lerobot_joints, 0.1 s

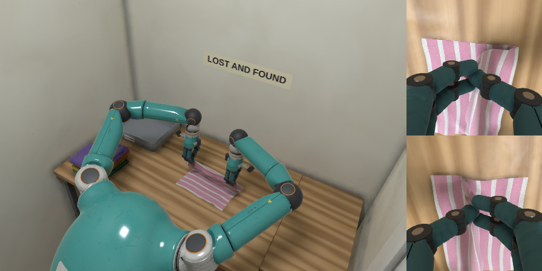R joints 129 60 -80 98 105 -91 -113, 522 -112 896, 0 0 -100, -100 1 0, 0, tips 0 -5 142, 12 5 144, -12 5 144. L joints 132 59 -85 97 -73 89 65, 525 108 897, -1 1 -100, 100 -1 -1, 0, tips 0 3 142, 12 -4 144, -12 -5 144. Torso joints 330. Base. Camera -332 -502 1885, 65 42 -63, 57 -82 4
{"right_j1.pos": 128.6, "right_j2.pos": 59.8, "right_j3.pos": -80.1, "right_j4.pos": 97.9, "right_j5.pos": 104.9, "right_j6.pos": -91.3, "right_j7.pos": -112.6, "right_grip.pos": 0, "right_thumb_x.pos": 0.0, "right_thumb_y.pos": -4.9, "right_thumb_z.pos": 142.4, "right_index_x.pos": 11.5, "right_index_y.pos": 5.4, "right_index_z.pos": 144.2, "right_middle_x.pos": -11.5, "right_middle_y.pos": 5.4, "right_middle_z.pos": 144.3, "left_j1.pos": 132.5, "left_j2.pos": 59.2, "left_j3.pos": -85.4, "left_j4.pos": 96.7, "left_j5.pos": -72.5, "left_j6.pos": 88.7, "left_j7.pos": 64.8, "left_grip.pos": 0, "left_thumb_x.pos": 0.0, "left_thumb_y.pos": 3.0, "left_thumb_z.pos": 142.2, "left_index_x.pos": 11.5, "left_index_y.pos": -4.2, "left_index_z.pos": 144.0, "left_middle_x.pos": -11.5, "left_middle_y.pos": -5.1, "left_middle_z.pos": 143.5, "t1.pos": 329.9, "forward.pos": 0.0, "left.pos": 0.0, "turn_left.pos": 0.0}

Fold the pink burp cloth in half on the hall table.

{"right_j1.pos": 128.3, "right_j2.pos": 60.8, "right_j3.pos": -81.7, "right_j4.pos": 101.6, "right_j5.pos": 104.6, "right_j6.pos": -89.0, "right_j7.pos": -110.6, "right_grip.pos": 0, "right_thumb_x.pos": 0.0, "right_thumb_y.pos": 17.5, "right_thumb_z.pos": 127.6, "right_index_x.pos": 11.5, "right_index_y.pos": -12.1, "right_index_z.pos": 135.4, "right_middle_x.pos": -11.5, "right_middle_y.pos": -12.7, "right_middle_z.pos": 134.5, "left_j1.pos": 131.4, "left_j2.pos": 60.4, "left_j3.pos": -85.7, "left_j4.pos": 100.5, "left_j5.pos": -73.5, "left_j6.pos": 87.1, "left_j7.pos": 67.1, "left_grip.pos": 0, "left_thumb_x.pos": 0.0, "left_thumb_y.pos": -18.6, "left_thumb_z.pos": 128.1, "left_index_x.pos": 11.5, "left_index_y.pos": 12.5, "left_index_z.pos": 134.7, "left_middle_x.pos": -11.5, "left_middle_y.pos": 10.9, "left_middle_z.pos": 135.4, "t1.pos": 328.9, "forward.pos": 0.0, "left.pos": 0.0, "turn_left.pos": 0.0}
